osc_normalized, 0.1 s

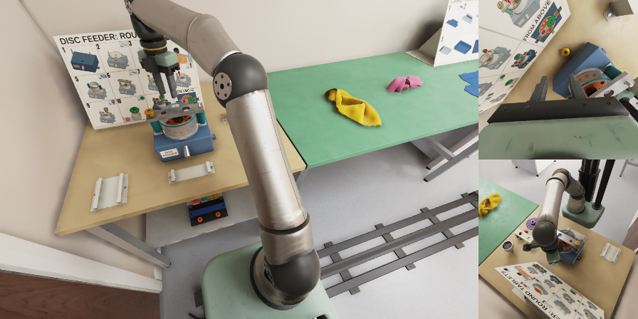R 603 194 139, -11 3 -99, -69 -72 6, 42. Base. Camera 4 128 485, 59 -18 -79, -29 -96 0

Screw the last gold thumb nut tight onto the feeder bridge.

[0.007, -0.052, -0.082, 0.021, 0.012, 0.197, 0.24, 0.000, 0.000, 0.000]
